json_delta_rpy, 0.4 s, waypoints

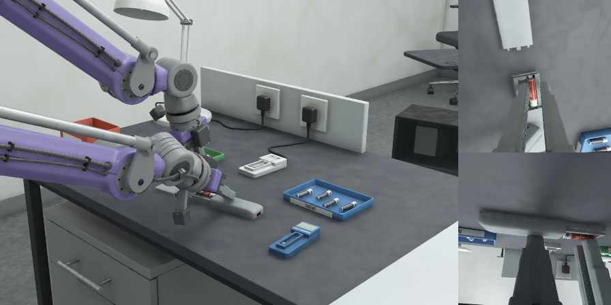R 554 516 33, 42 71 -57, -86 51 0, 0. L 500 567 34, 20 13 -97, 58 78 22, 14. Camera 563 -655 540, -1 94 -34, 100 1 0

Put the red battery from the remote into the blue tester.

{"right": {"position": {"x": -1.9, "y": -0.2, "z": -18.5}, "rotation": {"roll": 0.0, "pitch": 0.1, "yaw": 0.1}, "grip": 0.01}, "left": {"position": {"x": -0.1, "y": 0.2, "z": -4.0}, "rotation": {"roll": 0.0, "pitch": -0.2, "yaw": -0.3}}}
